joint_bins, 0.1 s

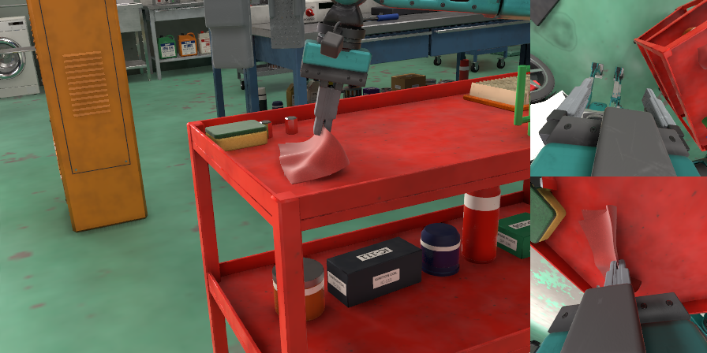R joints 61 71 -54 84 83 -84 79, 489 -461 872, 20 8 -98, -91 -35 -22, 2. L joints 114 0 -88 77 113 -97 79, 403 -74 1047, 0 0 -100, 0 -100 0, 94. Torso joints 123. Camera 215 338 1094, 40 -85 -33, -91 -40 -7

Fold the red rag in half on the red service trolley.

124 134 129 130 131 133 132 0 128 128 128 128 128 128 128 255 128
